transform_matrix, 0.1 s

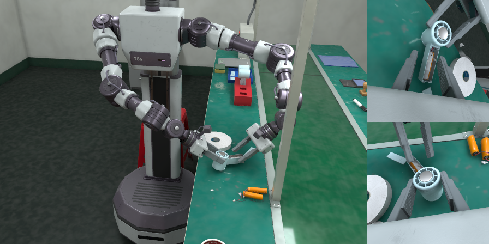R 456 345 801, -12 82 -56, 98 19 6, 51. L 438 400 800, 17 -72 -67, -80 -50 34, 42. Camera 1569 339 1562, -87 -11 -48, -13 99 1
right matrix: -0.155 0.980 -0.123 0.456 0.540 0.188 0.820 0.345 0.827 0.061 -0.559 0.801; gripper: 0.051
left matrix: 0.582 -0.796 0.166 0.438 -0.477 -0.500 -0.723 0.400 0.659 0.342 -0.670 0.800; gripper: 0.042

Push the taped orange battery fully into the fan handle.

right matrix: -0.154 0.980 -0.123 0.456 0.541 0.188 0.820 0.344 0.827 0.060 -0.559 0.802; gripper: 0.075
left matrix: 0.582 -0.791 0.188 0.432 -0.474 -0.518 -0.712 0.407 0.661 0.325 -0.676 0.802
